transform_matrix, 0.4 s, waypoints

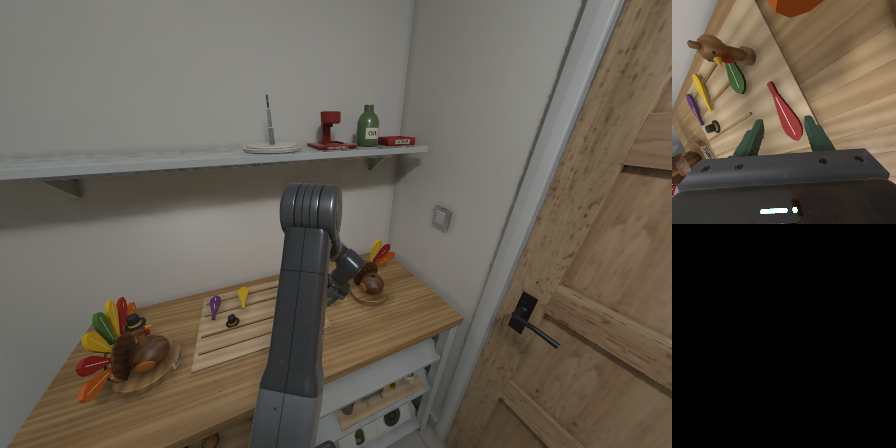R 547 -229 945, 36 37 -86, -38 -78 -50, 58. Base. Camera -83 -36 1569, 84 -34 -42, -37 -93 0
matrix: 0.855 -0.378 0.356 0.547 -0.500 -0.782 0.372 -0.229 0.138 -0.496 -0.857 0.945; gripper: 0.058
base: 0.000 0.000 0.000

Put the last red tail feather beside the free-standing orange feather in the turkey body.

matrix: 0.984 -0.147 0.100 0.538 -0.160 -0.976 0.145 -0.204 0.076 -0.159 -0.984 0.935
